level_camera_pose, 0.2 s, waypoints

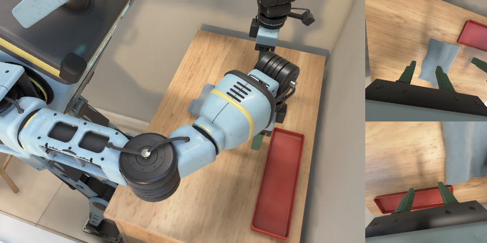R 181 688 486, 0 100 0, 28 0 96, 60. L 208 622 685, 1 100 0, -28 1 -96, 51. Base. Camera 771, -1 79 61, 100 1 0
R545672372500600500528500596060 L552656421501600500472501404051 B500500500

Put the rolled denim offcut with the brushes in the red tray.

R546672369500600500528500596060 L545658419499600500472500404056
